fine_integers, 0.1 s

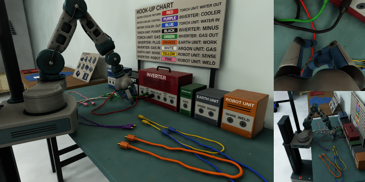R 477 161 49, 34 -5 -94, -15 -99 0, 25, tips 0 -22 157, -12 0 127, 0 22 157, 24 0 97. Base. Camera 138 -742 391, 37 88 -28, 92 -39 -2
47736,16087,4922,30582,-2276,5394,2505,0,-2226,15738,-1180,0,12749,0,2180,15691,2358,0,9678,0,0,0

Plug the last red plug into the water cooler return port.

48382,15968,3223,30587,-2275,5470,2507,0,-2153,15674,-1241,0,12745,0,2227,15645,2347,0,9873,7,0,-2
